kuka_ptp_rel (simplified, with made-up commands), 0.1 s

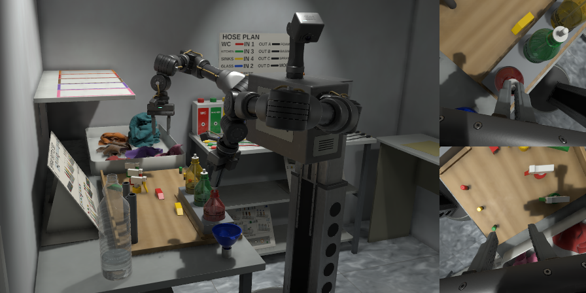R joints 145 74 -134 126 -84 17 -99, 373 -461 221, 5 9 -99, 84 -54 0, 50. L joints 103 25 -97 129 -65 -2 122, 422 71 183, 9 -32 -94, -95 -30 1, 8. Torso joints 741. Base. Camera 1110 1188 695, -51 -81 -29, -85 53 2

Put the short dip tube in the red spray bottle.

L: PTP_REL {A1 -0.13, A2 -0.02, A3 -0.05, A4 -0.02, A5 0.01, A6 -0.14, A7 -0.05}
L: GRIP(6.8)
